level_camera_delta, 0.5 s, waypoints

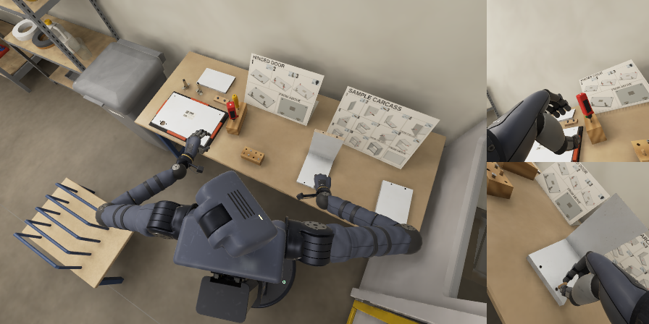R 236 1227 395, 10 99 13, 8 -13 99, 0, tips 15 37 124, 16 56 126, 7 45 63, -10 42 56, -22 41 51. L -294 1038 575, 40 74 54, -10 62 -78, 49, tips 15 -15 124, 21 -79 125, 4 -79 125, -12 -79 122, -28 -82 109. Base. Camera 1282, -10 91 40, 99 11 0

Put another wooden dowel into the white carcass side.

R501505498498500510501t501509497i501492497m500500500r500500500l500500500 L500500500500500500501t500500500r500500500l500500500 B500500500
